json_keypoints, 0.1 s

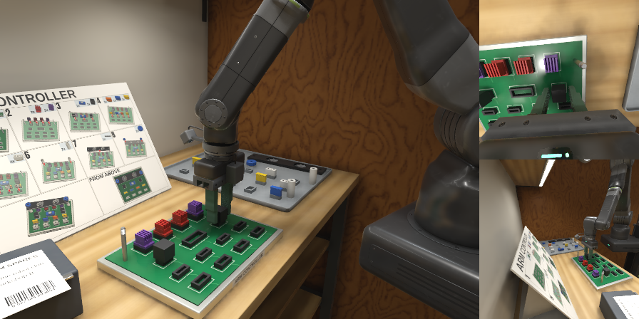R 408 259 45, 0 0 -100, 33 -94 0, 38. Base. Camera -105 638 375, 73 -61 -32, -63 -78 4
{"arm": {"points": [407.6, 259.3, 164.9, 398.6, 286.6, 44.9, 417.6, 231.9, 45.0]}, "base": [0.0, 0.0, 0.000]}

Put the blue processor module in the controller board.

{"arm": {"points": [407.3, 259.2, 169.4, 398.4, 286.5, 49.4, 417.4, 231.8, 49.5]}, "base": [0.0, 0.1, 0.000]}
